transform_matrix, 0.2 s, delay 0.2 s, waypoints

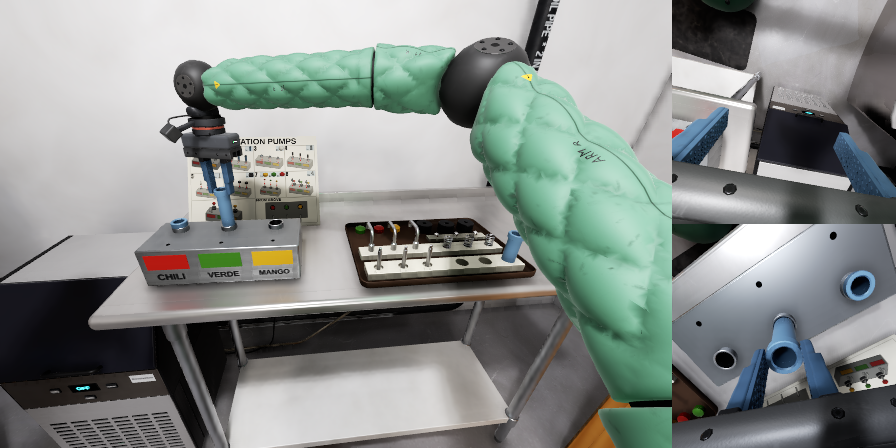R 753 200 1135, 0 0 -100, 32 95 0, 34. L 485 515 1200, 0 0 -100, 0 100 0, 110. Base. Head -6 27. Camera 151 -3 1343, 88 -10 -46, -10 -99 1
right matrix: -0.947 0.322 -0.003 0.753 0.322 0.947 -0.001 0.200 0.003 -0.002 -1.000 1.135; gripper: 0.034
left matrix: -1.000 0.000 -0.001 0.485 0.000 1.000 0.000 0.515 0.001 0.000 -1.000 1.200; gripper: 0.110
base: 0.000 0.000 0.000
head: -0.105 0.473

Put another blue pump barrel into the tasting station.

right matrix: -0.947 0.322 0.001 0.753 0.322 0.947 0.000 0.199 -0.001 0.000 -1.000 1.086; gripper: 0.025
left matrix: -1.000 0.001 0.000 0.485 0.001 1.000 0.001 0.516 0.000 0.001 -1.000 1.200
head: -0.102 0.472
